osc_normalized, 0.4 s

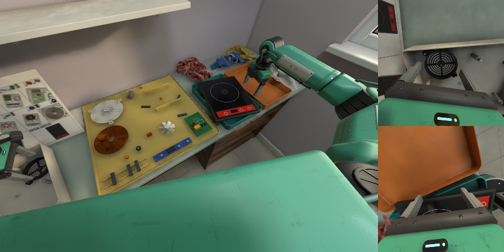R 619 -468 886, 0 0 -100, -100 -7 0, 100. L 390 580 853, 0 0 -100, -95 -30 0, 100. Base. Camera 123 -13 1358, 54 -11 -83, -20 -98 0

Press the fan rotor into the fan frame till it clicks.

[0.000, 0.000, 0.000, 0.000, 0.000, 0.000, -0.82, 0.036, -0.226, 0.243, 0.001, -0.003, -0.055, -0.08, 0.000, 0.000, 0.000]
